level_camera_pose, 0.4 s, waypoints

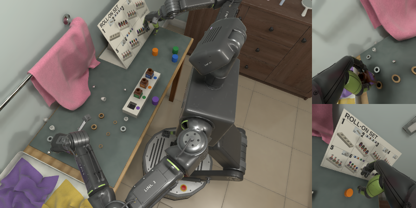R 26 853 940, 0 100 -1, -77 0 64, 33, tips 15 23 124, 23 71 125, 6 71 125, -10 41 66, -21 39 60. L -328 952 314, -1 100 0, 96 1 -28, 31, tips 14 -19 124, 25 -65 126, 5 -66 125, -10 -42 56, -22 -42 51. Base. Camera 1836, 5 87 49, 100 -6 0
R506713485500600499423500564033t500500500i500500500m500500500r500500500l500500500 L418738329499600500596501472031t500500500i500500500m500500500r500500500l500500500 B500500500

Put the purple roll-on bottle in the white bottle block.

R506713485500600499423501564033m500500501l500499500 L448735356500600500594500467016t506456482i496523491m500520491l501500501
